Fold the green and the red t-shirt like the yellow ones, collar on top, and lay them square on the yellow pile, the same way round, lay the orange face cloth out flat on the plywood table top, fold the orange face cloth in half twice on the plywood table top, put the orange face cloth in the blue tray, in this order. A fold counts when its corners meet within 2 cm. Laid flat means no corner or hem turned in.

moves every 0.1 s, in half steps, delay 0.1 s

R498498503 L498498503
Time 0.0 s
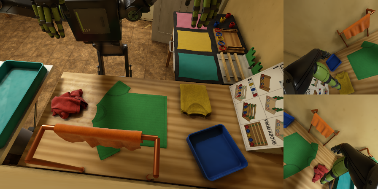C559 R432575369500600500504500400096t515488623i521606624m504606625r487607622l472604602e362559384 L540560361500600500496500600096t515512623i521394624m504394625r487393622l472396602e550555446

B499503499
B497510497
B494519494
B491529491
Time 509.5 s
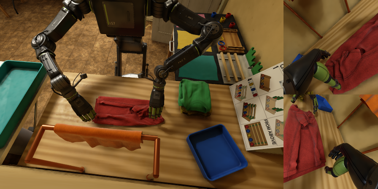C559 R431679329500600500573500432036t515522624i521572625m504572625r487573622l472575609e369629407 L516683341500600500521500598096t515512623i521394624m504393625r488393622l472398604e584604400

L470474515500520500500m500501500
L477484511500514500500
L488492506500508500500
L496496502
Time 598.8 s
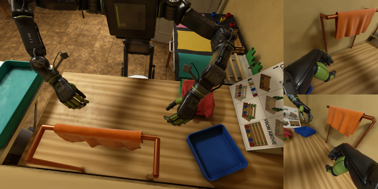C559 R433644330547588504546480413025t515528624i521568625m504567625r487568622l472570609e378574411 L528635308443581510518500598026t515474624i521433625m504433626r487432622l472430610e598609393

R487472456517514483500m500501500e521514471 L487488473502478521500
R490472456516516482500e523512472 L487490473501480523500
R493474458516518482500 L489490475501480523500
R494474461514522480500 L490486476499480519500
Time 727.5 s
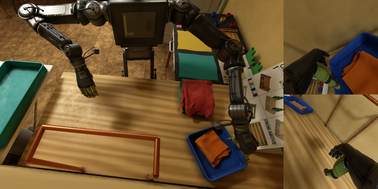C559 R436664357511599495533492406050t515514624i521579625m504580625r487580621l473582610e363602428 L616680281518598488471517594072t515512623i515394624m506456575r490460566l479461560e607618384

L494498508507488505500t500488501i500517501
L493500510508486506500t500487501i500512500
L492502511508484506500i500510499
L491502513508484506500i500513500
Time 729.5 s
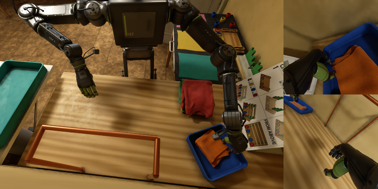C559 R436664357511599495533492406050t515514624i521579625m504580625r487580621l473582610e363602428 L612690287508599510443496582011t515473623i515436625m506456573r490460566l479461559e599621378

L499504502
L499504502
L499506502
L500506503
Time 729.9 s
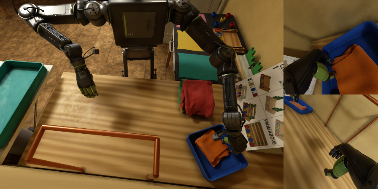C559 R436664357511599495533492406050t515514624i521579625m504580625r487580621l473582610e363602428 L612691287507599510443495582016t515475624i515432625m506456574r490460566l479461560e597621377

L500504503
L502504501500498500500
L500506500
L499506502
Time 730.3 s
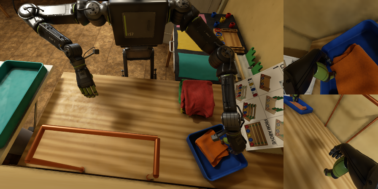C559 R436664357511599495533492406050t515514624i521579625m504580625r487580621l473582610e363602428 L612693287507599511442495582016t515475624i515432625m506456574r490460566l479461560e596622376

L500504503
L500504503503500500500
L500506503
L499506502
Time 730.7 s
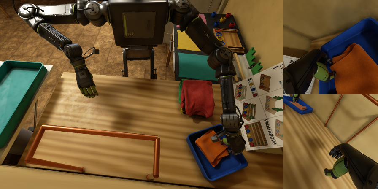C559 R436664357511599495533492406050t515514624i521579625m504580625r487580621l473582610e363602428 L612694287507599512442494582016t515475624i515432625m506456574r490460566l479461560e595623376

L500506503
L500504503
L500496503
hold
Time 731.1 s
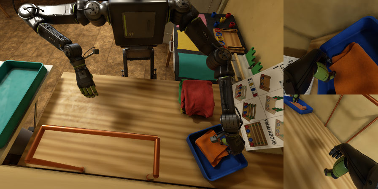C559 R436664357511599495533491406050t515514624i521579625m504580625r487580621l473582610e363602428 L612695287507599512442494582016t515475624i515432625m506456574r490460566l479461560e594623375

Lt501500501
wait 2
Lt501501500
Lt500496499i500502500r500500499
L500500503t501492498i501506499m500500498r500500498l500499498
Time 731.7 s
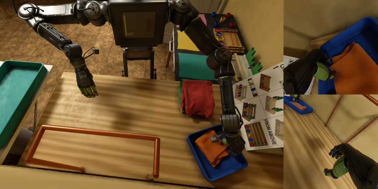C559 R436664357511599495533492406050t515514624i521579625m504580625r487580621l473582610e363602428 L612695287507599512442494582015t515474624i515432625m506456574r490460566l479461560e595623376

Lt501485496i502513497m500500497r500500497l501500497
L499500504t502478493i503520493m500500497r500500497
Lt503475490i504523490m500500497r500500497l501499497
L499498504497500500500t502481493i502517493m500500497r500500497l501499497
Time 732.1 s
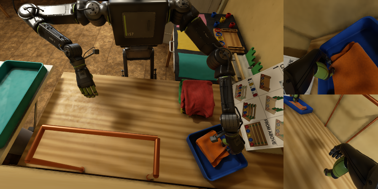C559 R436664357511599495533492406050t515514624i521579625m504580625r487580621l473582610e363602428 L612695288507599512442494582000t516460621i518445622m506456571r490460563l479461557e595623376

L499498504t503481492i502517492m500500497r500500497
Li501518492m500500497r500500497l500500498
L499498504t504480491i504520491m500500497r500500497l500500498
L498498506m500500497l500500498
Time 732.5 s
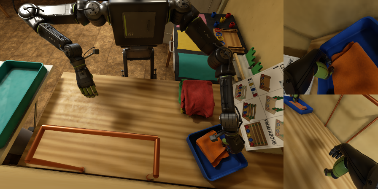C559 R436664357511599495533492406050t515514624i521579625m504580625r487580621l473582610e363602428 L612695288507599511442495582000t515459621i517445623m506456567r490460559l479460554e596623377

Lt504479490i504521490m500500497r500499498l500499498
L499498504t504478490m500500497
L498498503i504522490m500499498r500499498l500499499
L498498503r499499499l500499499
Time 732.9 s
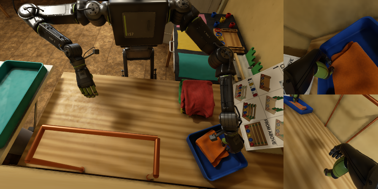C559 R436664357511599495533492406050t515514624i521579625m504580625r487580621l473582610e363602428 L611695288507599511442495582000t515458622i517445623m506456563r490459557l479459552e597623377

L498498503t504477489m500499499r499499499
Lt504476489i504523488r499499499
Lr500498499
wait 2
L500496503t504476488
L499492504500502500500
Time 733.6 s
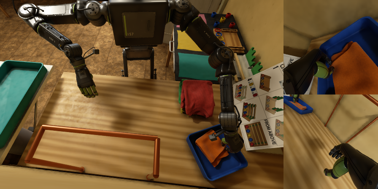C559 R436664357511599495533492406050t515514624i521579625m504580625r487580621l473582610e363602428 L611695289507599511442495582000t515459622i517445623m507455563r490457556l478458551e597623377

L500488503498504499500
L500486503498504499500
L499484502497504498500
L497486500497506498500
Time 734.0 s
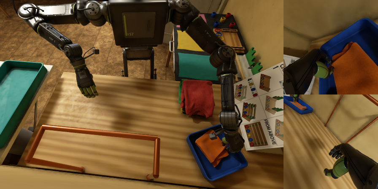C559 R436664357511599495533492406050t515514624i521579625m504580625r487580621l473582610e363602428 L611693289508599510445496583000t515458622i517446623m507455563r490457556l478458551e600622379

L496492499496508499500
L495496497494510498500
L496498492495510497500
L495496489495508497500
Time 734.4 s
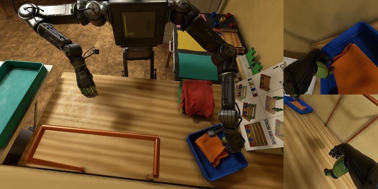C559 R436664357511599495533492406050t515514624i521579625m504580625r487580621l473582610e363602428 L610691288510599506450500587000t515458622i517446623m507455563r490457556l478458551e601622380

L495496489495508497500
L497498490495506497500
L497498490494506498500
L496498492496506499500
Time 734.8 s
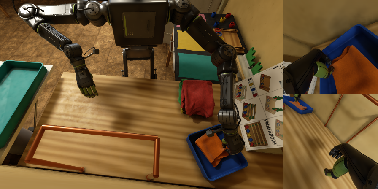C559 R436664357511599495533492406050t515514624i521579625m504580625r487580621l473582610e363602428 L609691285513599502455504589000t515458622i517446623m507455563r490457556l478458551e600622379

L497498493496504499500
L497498493497504498500
L500496497498502499500
hold
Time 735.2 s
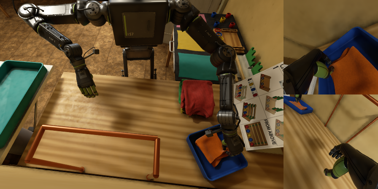C559 R436664357511599495533492406050t515514624i521579625m504580625r487580621l473582610e363602428 L609691283514599499458507590000t515458622i517446623m507455563r490457556l478458551e600623379

hold
L499498502
Lt504476489
L501500498t503483493i503517493m500500502r500501502l500501501
L503502495t501500499i500501499m500502506r500501504l500501503
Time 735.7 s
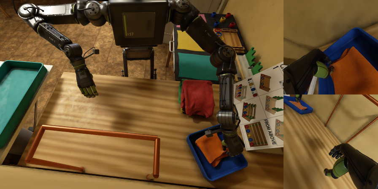C559 R436664357511599495533492406050t515514624i521579625m504580625r487580621l473582610e363602428 L609691282514599499457507590000t515458622i517445624m507455563r490457556l478458551e599623379

L503502492t500513502i498490502m500501508r500504507l501502507
L504498491t499513502r500502508l501501505
L503494492t500520502i497484501m500499504l500501502
L505490493t500508501i499493500m500500502l500500502
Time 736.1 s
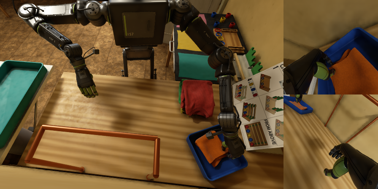C559 R436664357511599495533492406050t515514624i521579625m504580625r487580621l473582610e363602428 L610692280514599499458507590011t515471624i516435625m507456571r490460565l479460557e596623377

L503488495t500506500i499495500m500500502
L501486498t500501500i500499500m500500502r500500501
L500486500l500500501
L502488501m500500502
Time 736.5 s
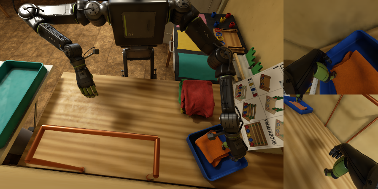C559 R436664357511599495533492406050t515514624i521579625m504580625r487580621l473582610e363602428 L610689279514599499457507590019t515477624i515430625m507456573r490460566l478460559e596622376

hold
L500496503
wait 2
L498498503
L495498507 B502503500
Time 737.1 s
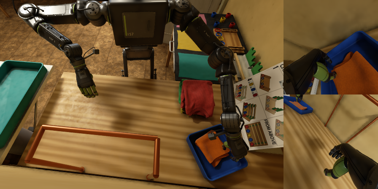C559 R436664357511599495533492406050t515514624i521579625m504580625r487580621l473582610e363602428 L610689279514599499458507590019t515477624i515430625m507456574r490460566l478460559e596622376

L489498512 B504505500
L488500513 B506508500
L485502514 B507509500
L480500515 B508511500
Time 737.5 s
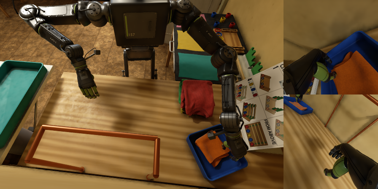C559 R439664355511599495533492406050t515514624i521579625m504580625r487580621l473582610e366602426 L610689279514599499458507590019t515477624i515430625m507456574r490460566l478460559e602622376

L480498518 B509511500
L480496518 B508510500
L482498514 B507508500
L483496513e504492501 B505507500
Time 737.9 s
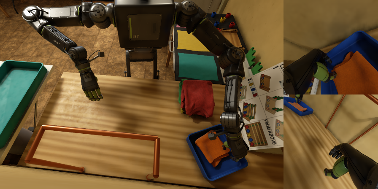C559 R444664351511599495533492406050t515514624i521579625m504580625r487580621l473582610e371602422 L610689279514599499457507590019t515477624i515430625m507456574r490460566l478460559e609622375

L489496509 B503505500
hold
hold
hold
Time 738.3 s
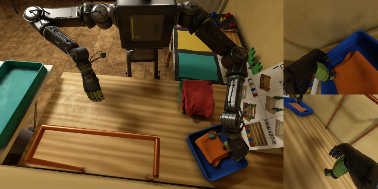C559 R445664351511599495533492406050t515514624i521579625m504580625r487580621l473582610e372601422 L610689279514599499458507590019t515477624i515430625m507456574r490460566l478460559e611621374

hold
hold
hold
hold
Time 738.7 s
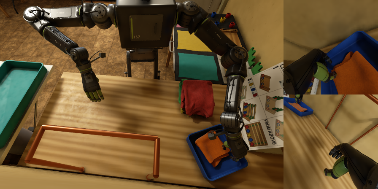C559 R445664351511599495533492406050t515514624i521579625m504580625r487580621l473582610e372602422 L610689279514599499458507590019t515477624i515430625m507456574r490460566l478460559e611621374

hold
L502502501505500503500
L503506500511500508500
L502510497521500512500
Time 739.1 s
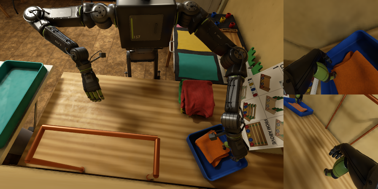C559 R445664351511599495533492406050t515514624i521579625m504580625r487580621l473582610e372602422 L610690279511599503457502590019t515477624i515430625m507456574r490460566l478460559e609621373

L503512495524500515500
L503510495520500514500
L503508500515500510500
hold
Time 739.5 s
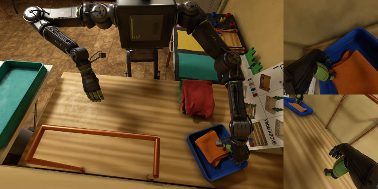C559 R445664350511599495533492406050t515514624i521579625m504580625r487580621l473582610e372602422 L611693279501598519458484589019t515477624i515430625m507456574r490460566l478460559e599622366

L500498503502500501500
hold
hold
hold
L499500502
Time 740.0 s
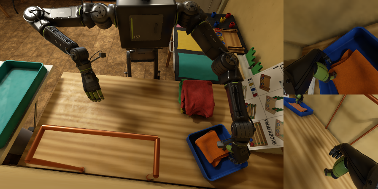C559 R445664351511599495533492406050t515514624i521579625m504580625r487580621l473582610e372602422 L611693279500598519458483589019t515477624i515430625m507456574r490460566l478460559e598622366

L499502502
L499504502
L500504503
L502504501
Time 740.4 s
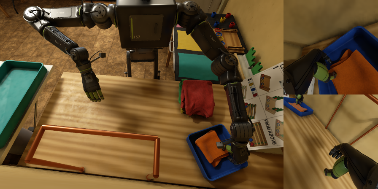C559 R445664351511599495533492406050t515514624i521579625m504580625r487580621l473582610e372602422 L610694278501598519458483589019t515477624i515430625m507456574r490460566l478460559e597623365

L502504501
L500504503
L500504503t500499500
L500506503
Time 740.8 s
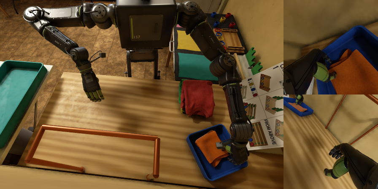C559 R445664351511599495533492406050t515514624i521579625m504580625r487580621l473582610e372602422 L611695278501598519458483589020t515477624i515430625m507456574r490460566l478460559e596623365

L500506503
hold
L500496503t501499500
hold
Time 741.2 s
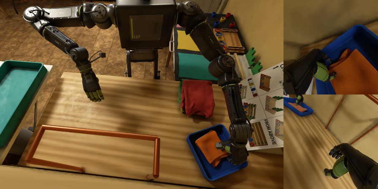C559 R445664351511599495533492406050t515514624i521579625m504580625r487580621l473582610e372602422 L611696278501598519458483589019t514477624i515430625m507456574r490460566l478460559e595623364

Lt501499500
hold
L500500503
hold
Lt501497500i500501500
L499498504t501493499i501506499m500500499r500500499l501500500
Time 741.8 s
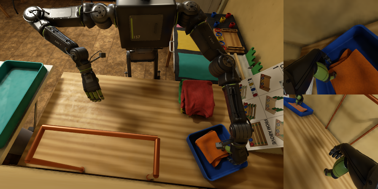C559 R445664351511599495533492406050t515514624i521579625m504580625r487580621l473582610e372602422 L611695278501598519458483589019t515477624i515430625m507456574r490460566l478460559e595623365

L501498506497500500500t500498500i500501500m499500500r500500499l501501501
L501498506496500499500t501489498i501510498m500500498r500500498l501500499
L501500506t502480494i502518495m500500497r500500497l500500497
L501500506498500499500t503470489i504527489l501500497
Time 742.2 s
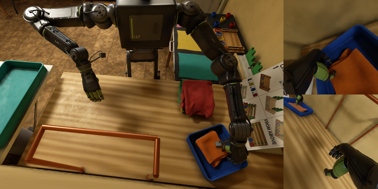C559 R445664351511599495533492406050t515514624i521579625m504580625r487580621l473582610e372602422 L611695279501598518458484589005t515468623i516440623m506456572r490460564l479461558e598623366

L499498504498500499500t503474490i504522491m500500497r500500497l501500497
L499498504498500499500t502481493m500500497r500500497
L499498504497500500500t501481492i501518492m500500497l500500498
L498498506497500500500t500482492i493515493m500500497r500500497l500500498
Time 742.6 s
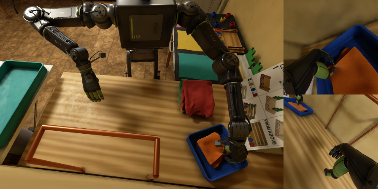C559 R445664351511599495533492406050t515514624i521579625m504580625r487580621l473582610e372602422 L610695279501599516458486590000t516460621i527447622m507456569r490460561l479461555e601623368

L500498507497500498500t502482491i493514493m500500497l500500498
Lt505480491i499519491m500500497r500499497l500499498
L502498504497500500500t508479491i504521490m500500497l500499498
L499498504497500500500m500500497
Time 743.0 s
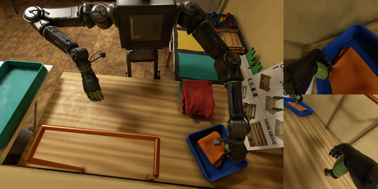C559 R445664351511599495533492406050t515514624i521579625m504580625r487580621l473582610e372602422 L610695280502599515458488590000t511459621i518445623m507456565r490459558l479460552e603623369

Lt508478491i503522490m500499498r499499499l500499499
L499498504498500499500l500499499
Lt508477490i504523489
L500498503t509476489r500499499
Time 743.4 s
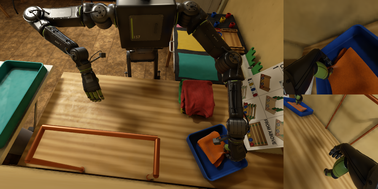C559 R445664351511599495533492406050t515514624i521579625m504580625r487580621l473582610e372602422 L610695280503599513458489590000t510460622i517446623m507455563r490459557l478459551e604623370

Lt509475489i505524488
Lr500498499
hold
L500496503
L500494503
L502492501t509474488
L500488500502500501500
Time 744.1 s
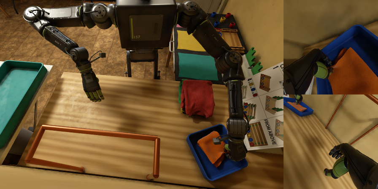C559 R445664351511599495533492406050t515514624i521579625m504580625r487580621l473582610e372602422 L610694280503599513458489590000t510460622i517446624m507455563r490457556l478459551e604623370

L499484502
L499482502502500501500i505525487
L500484503503500500500
L500486503502500501500
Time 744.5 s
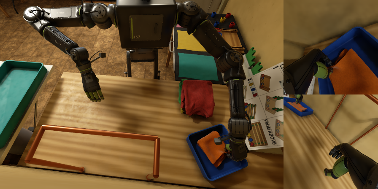C559 R445664351511599495533492406050t515514624i521579625m504580625r487580621l473582610e372602422 L610691280502599515458487590000t510460622i517446624m507455563r490457556l478459551e604621369

L502490501502500501500
L502494501
hold
hold
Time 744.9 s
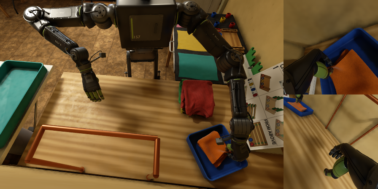C559 R445664351511599495533492406050t515514624i521579625m504580625r487580621l473582610e372602422 L610690280502599516458486590000t510460622i517446624m507455563r490457556l478459551e604621369

L500496503501500498500
L503494502
L505490503502498497500
L507490505503496495500
